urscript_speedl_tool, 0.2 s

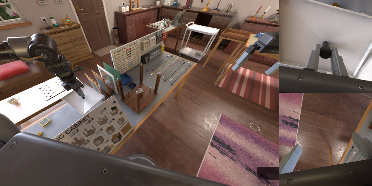R 450 223 308, 0 100 0, -98 0 21, 110. L -365 448 366, 0 100 0, 84 0 -54, 23. Base. Head 12 50. Camera 1455, 0 77 64, 100 0 0

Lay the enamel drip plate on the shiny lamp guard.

speedl(in_tool([0.000, 0.000, 0.000, 0.00, 0.00, 0.00]), a=5) # right
rq_move(0) # right
speedl(in_tool([0.165, 0.071, -0.217, -0.01, -0.01, -0.61]), a=5) # left
rq_move(228) # left
set_base([0.000, 0.000, 0.00])
set_head([0.00, 0.00])
